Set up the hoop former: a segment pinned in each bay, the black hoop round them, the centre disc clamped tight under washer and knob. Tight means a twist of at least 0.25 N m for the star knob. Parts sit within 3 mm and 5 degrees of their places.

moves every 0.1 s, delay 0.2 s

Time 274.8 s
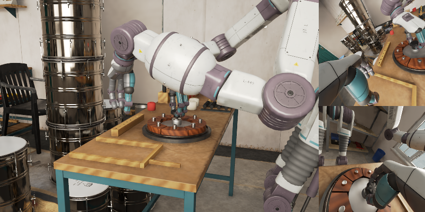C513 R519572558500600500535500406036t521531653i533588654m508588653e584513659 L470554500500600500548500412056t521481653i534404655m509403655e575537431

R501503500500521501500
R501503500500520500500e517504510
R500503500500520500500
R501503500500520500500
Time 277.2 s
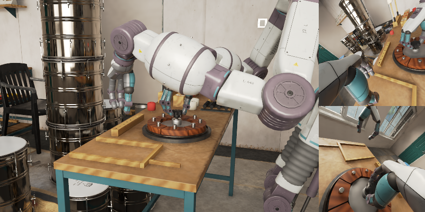C513 R520573558500600499402500479036t521531653i533587654m508588653e623542646 L470554500500600500548500412056t521481653i534404655m509403655e575537431

R500502499501520500500e503513473
R500502498501521500500e503513471
R499502498501520500500
R500502499500520500500
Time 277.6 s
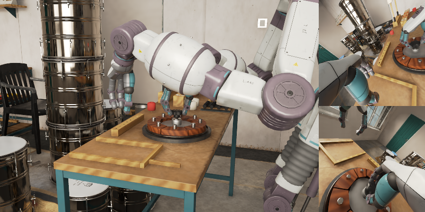C513 R520573557500600499400500508036t521531653i533588654m508588653e625548636 L470554500500600500548500412056t521481653i534404655m509403655e575537431

R500502499500520500500
R499502499501521500500
R499502499501521500500
R499502499501520500500e496506471
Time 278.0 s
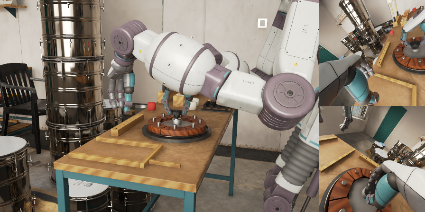C513 R520573557500600499407500536036t521531653i533587654m508588653e626552624 L470554500500600500548500412056t521481653i534404655m509403655e575537431

R499502499501520499500e495504473
R499502499500520499500e495504471
R499502499500520500500e496504470
R499502499501520500500e495503471
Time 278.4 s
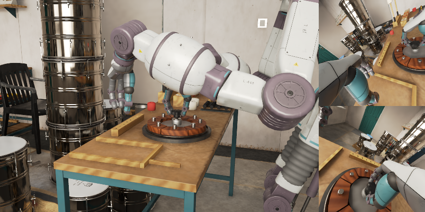C513 R520573557500600500421500561036t521531653i533587654m508588653e625555612 L470554500500600500548500412056t521481653i534404655m509403655e575537431

R499502499501521500500e494501471
R499502499500521500500
R499502499500520499500e498502464
R499502499501518499500e505502455
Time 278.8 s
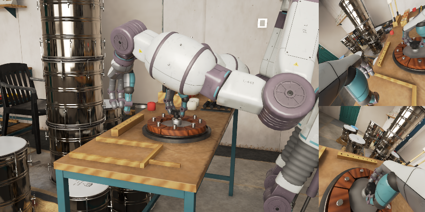C513 R519573557499600500441500581036t521531653i533587654m508588653e623556600 L470554500500600500548500412056t521481653i534404655m509403655e575537431

R499502499501516500500e510501451
R499502499500512500500e509499460
R499502500500509500500e506499472
Re503499484
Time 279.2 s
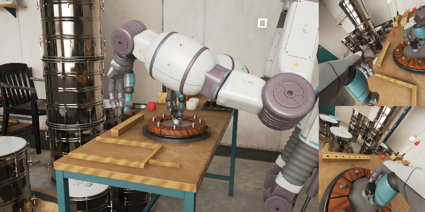C513 R519573557500600500464500593036t520531653i533587654m508588653e625557584 L470554500500600500548500412056t521481653i534404655m509403655e575537431

hold
hold
R500501500t504524493i498487497m501489497
Rt501508498i499496499m500496499
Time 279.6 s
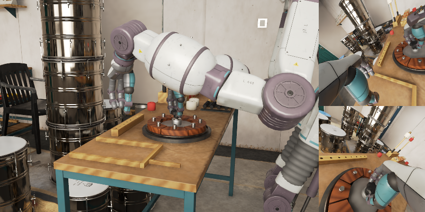C513 R519573557500600500471500596036t520531653i533587654m508588653e626556576 L470554500500600500548500412056t521481653i534404655m509403655e575537431

R499500500t499500500i500501500m499500500
R499499499t499500500m499500500
Rm500501500
Rt500501500
R500500500t501498500i500502500m501502500
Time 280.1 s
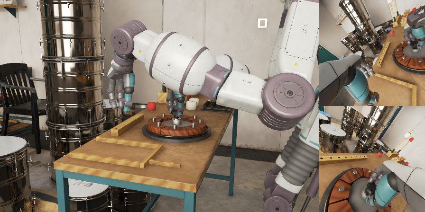C513 R519573557500600500471500596040t520528653i533589654m507589654e626556576 L470554500500600500548500412056t521481653i534404655m509403655e575537431

Rt501493500i500507500m501507500
Rt501487500i500513500m501512500
Rt501490500i500510500
Ri500504500m500504500
Rt500499500m500499500
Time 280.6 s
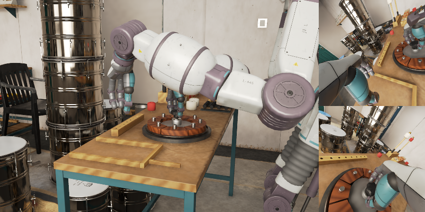C513 R519572557500600500471500596054t521522653i534596654m509596654e626556576 L470554500500600500548500412056t521481653i534404655m509403655e575537431

hold
hold
R500500500500495500500e498501513
R500500500500489500500e496502531
R501500500500481500500e496502546
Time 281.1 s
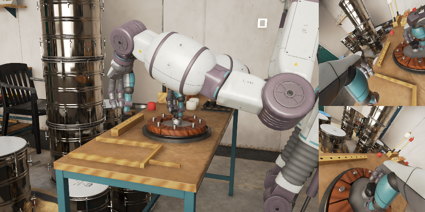C513 R519572557500600500471500596063t521517653i533600654m509600654e626556576 L470554500500600500548500412056t521481653i534404655m509403655e575537431

R501500501500474500500e502502548
R501500501500467500500e506500552
R502500501499463500500e505497560
R501500501499462500500e504493563
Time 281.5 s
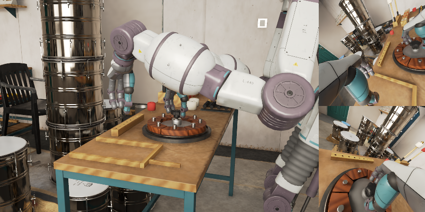C513 R519572557500600501444499583063t521517653i534600654m509600654e625557591 L470554500500600500548500412056t521481653i534404655m509403655e575537431

R502501501499462499500e507492557
R501500501498461499500e509491549
R501500501498461500500
R500499502498461500500
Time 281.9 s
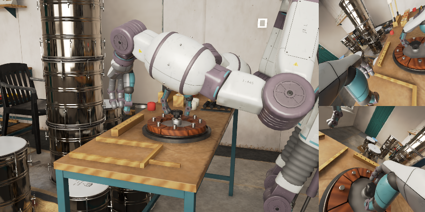C513 R520573557500600502409500542063t521517653i534600654m509600654e626555615 L470554500500600500548500412056t521481653i534404655m509403655e575537431

R500499502498461500500
R500500502498461500500e490474554
R500500502498462500500e485471552
R500500502498462500500
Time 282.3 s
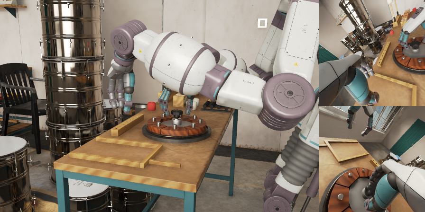C513 R520573557500600502401500487063t521517653i534600654m509600654e627549635 L470554500500600500548500412056t521481653i534404655m509403655e575537431

R499500501498461499500
R499499501498461499500
R498499502498462499500
R499500502498462499500
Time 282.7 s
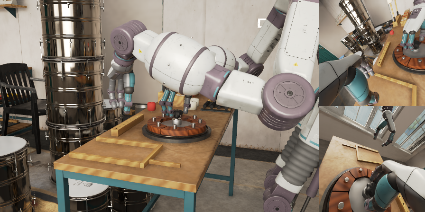C513 R520573558499600502422500437063t521517653i534600654m509600654e619537654 L470554500500600500548500412056t521481653i534404655m509403655e575537431

R499499501499461499500
R499499501499461499500
R498499500499461498500
R498500500499461498500
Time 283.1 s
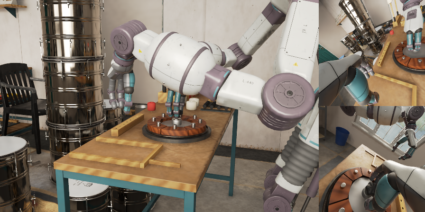C513 R520573558499600501466501406063t521517653i534600654m509600654e606524664 L470554500500600500548500412056t521481653i534404655m509403655e575537431

R498499500499461499500
R499500500500462499500
R499500500500462499500
R499500499501461499500
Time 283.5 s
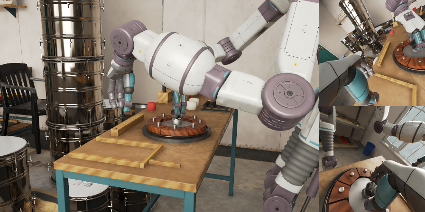C513 R519573558499600500521500402063t521517653i534600654m509600654e592517662 L470554500500600500548500412056t521481653i534404655m509403655e575537431

R498499499501461499500
R498499498501461499500e461480475
R498500499501462499500e463478476
R498499500501465499500e468481477
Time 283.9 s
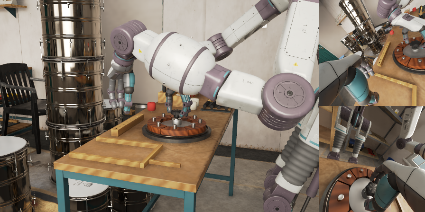C513 R519573558499600499568500427063t521517653i534600654m509600654e578512653 L470554500500600500548500412056t521481653i534404655m509403655e575537431

R500500499501469499500
R500500499501476500500
R500499499501483500500
hold
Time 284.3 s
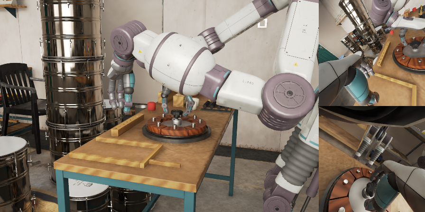C513 R519573558500600499594500466063t521517653i534600654m509600654e566505645 L470554500500600500548500412056t521481653i534404655m509403655e575537431

hold
hold
R500500500500499500500t500504500i500497500m500497500
Rt500507500i500493500m500494500
Rt500510500i500490500m500491500
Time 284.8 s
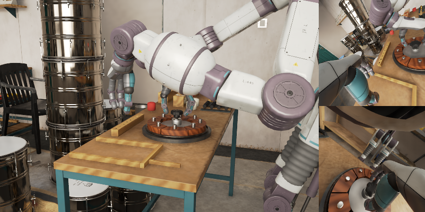C513 R519572558500600500597500476063t521517653i534600654m509600654e563503642 L470554500500600500548500412056t521481653i534404655m509403655e575537431

Rt500511500i500489500m500489500
Rt500510500i500489500m500489500
Rt500509500i500493500m500501500
Rt500500499i499500500m500499500
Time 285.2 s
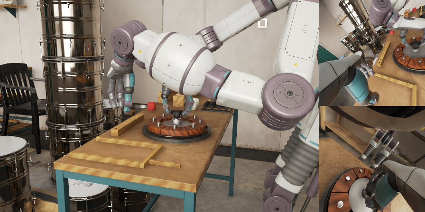C513 R519572558500600500597500477044t521526653i534590654m509591654e562503642 L470554500500600500548500412056t521481653i534404655m509403655e575537431

Rt501508498i499497499m500495498
R499501500t502516496i499492498m500490497
hold
R499500500500503500500t502517496i499490498m500490497
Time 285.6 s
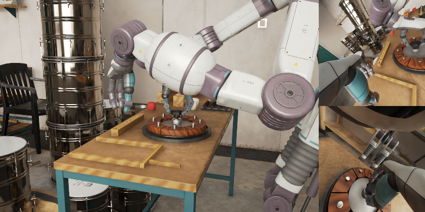C513 R519572558500600500597500477040t521529653i533589655m509590655e562503642 L470554500500600500548500412056t521481653i534404655m509403655e575537431

R499500500500506500500
R500501500500512500500t501518496i499489498m499488497
R500501500500517500500
R500501501500522500500
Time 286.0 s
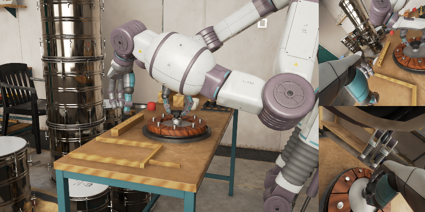C513 R519572558500600500596500473038t521530653i534588654m509589654e563504642 L470554500500600500548500412056t521481653i534404655m509403655e575537431

R500502501500526500500e518508518
R500502501500529500500e521508520
R500502501499529501500
R500502501499529501500
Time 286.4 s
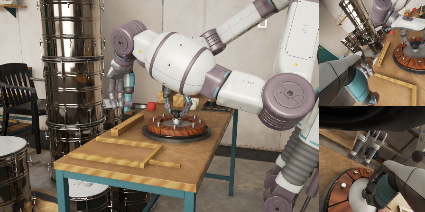C513 R519573558500600500585500447037t521530653i534587654m508588654e569507647 L470554500500600500548500412056t521481653i534404655m509403655e575537431

R500502501499529500500
R500502500500530500500
R500502500500530500500
R500502500499529501500
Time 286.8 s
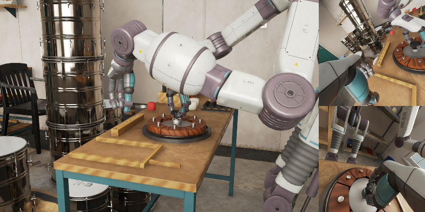C513 R519573558500600500556500417037t521530653i534587654m508588654e578511655 L470554500500600500548500412056t521481653i534404655m509403655e575537431

R500502501499529501500e527507518
R500502500499529501500
R500502500500529501500
R501502500500529501500
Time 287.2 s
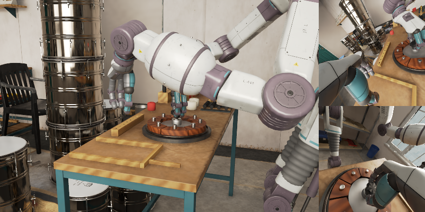C513 R519573558500600500518500402037t521530653i534587654m508588654e589514662 L470554500500600500548500412056t521481653i534404655m509403655e575537431

R501502500499530501500
R500502500499530500500
R501502500500529500500
R500502500500529501500
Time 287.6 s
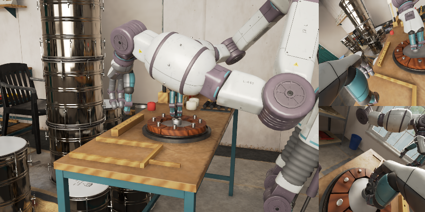C513 R520573558500600500477500403037t521530653i534587654m508588654e599518666 L470554500500600500548500412056t521481653i534404655m509403655e575537431

R501502499500529501500
R501502499500529501500
R500502499500529501500
R500502499500530501500t503519495m501490497
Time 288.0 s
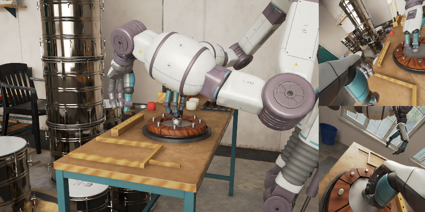C513 R520573558501600500440500420037t521530653i534587654m508588654e609525664 L470554500500600500548500412056t521481653i534404655m509403655e575537431

R500502499501530500500
R500502499501529500500
R500502499501529501500
R501502499501529501500
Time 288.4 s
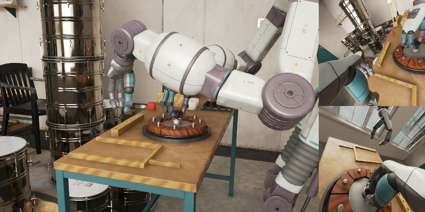C513 R520573558501600499412500452037t521530653i535587654m509588654e618535656 L470554500500600500548500412056t521481653i534404655m509403655e575537431

R501502499501530500500e510522464
R500502498501530500500
R500502498501529500500
R500502498501529500500
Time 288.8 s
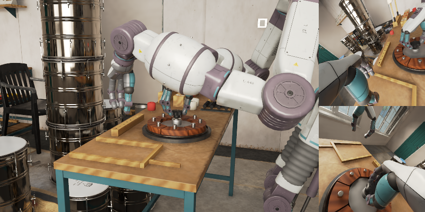C513 R520573558500600499400500491037t521529653i535587654m509588654e623545643 L470554500500600500548500412056t521481653i534404655m509403655e575537431

R500502498501529500500e501515458
R500502498501529500500e498512458
R500502498501529500500e497511457
R500502498501529499500e496509455
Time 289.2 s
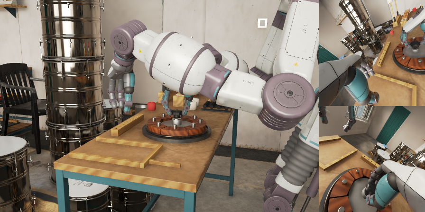C513 R520573557500600499405500532037t521529653i535586654m509587654e625552626 L470554500500600500548500412056t521481653i534404655m509403655e575537431

R499502498501529499500e494507456
R499502498501530499500e493505456
R499502498501530500500e492503457
R499502498501528500500t505520496i497490498e494502457
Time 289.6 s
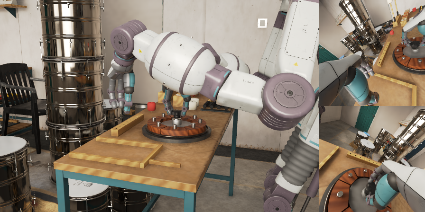C513 R520573557500600499426501567037t521529653i535586654m509588654e624555609 L470554500500600500548500412056t521481653i534404655m509403655e575537431

R499502498501525499500e503502446
R499502499501520499500e509502441
R499502498501515499500e510500450
R499503499501509500500e506499469
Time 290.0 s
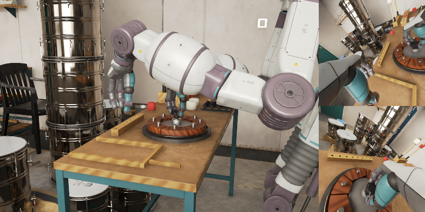C513 R519573557499600499457501590037t521529653i534586654m509587654e623557591 L470554500500600500548500412056t521481653i534404655m509403655e575537431

R499502499501504500500
hold
hold
hold
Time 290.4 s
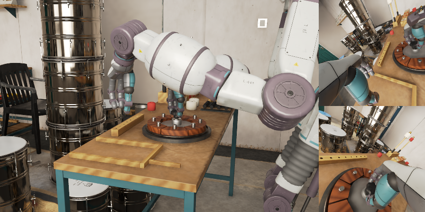C513 R519573557500600500471500596037t521529653i533587655m509588654e626557577 L470554500500600500548500412056t521481653i534404655m509403655e575537431

Rt502510498i499495499m500495499
Rt500499500i500499500m500499500
Ri500501500m500501500
hold
Rt501500500i500501500m500501500
Rt500499500i500501500m500501500
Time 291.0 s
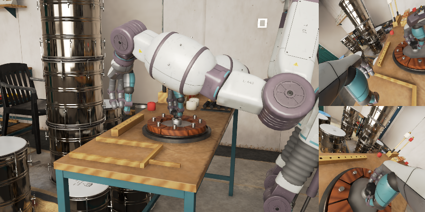C513 R519573557500600500471500596041t521527653i534588655m509589654e626557577 L470554500500600500548500412056t521481653i534404655m509403655e575537431

Rt500498500i500502500m500502500
hold
Rt500497500i500503500m500503500
R500499500t500495500i500505500m500505500
Rm500504500
Rm500502500
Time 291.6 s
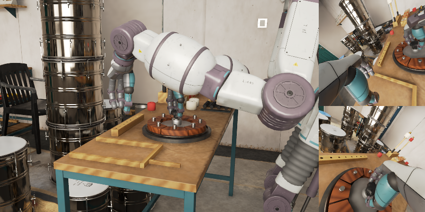C513 R519573557500600500471500596047t521525653i534591655m509593654e626557577 L470554500500600500548500412056t521481653i534404655m509403655e575537431

hold
hold
Rt500497500i500503500m500502500
Rt500495500i500504500m500504500
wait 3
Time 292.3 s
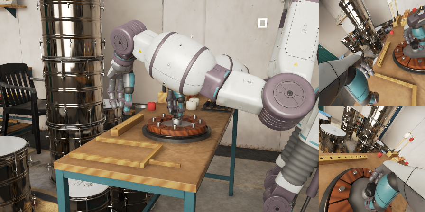C513 R519573557500600500471500596058t521519653i534597655m509597654e626557577 L470554500500600500548500412056t521481653i534404655m509403655e575537431

hold
R500500500500497500500
R500500500500492500500e497501521
R500500500500485500500e494501541
R501500502500478500500e498501549
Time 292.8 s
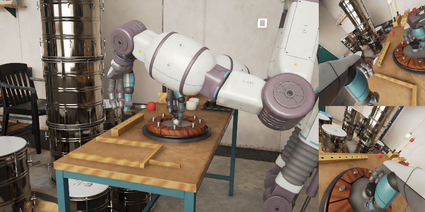C513 R519573557500600500468500595062t521517653i534599655m509600654e626557577 L470554500500600500548500412056t521481653i534404655m509403655e575537431

R501500501499471500500e505501548
R502500500499466500500e505498557
R502499500499463500500e503494563
R501500502499461500500e504491562
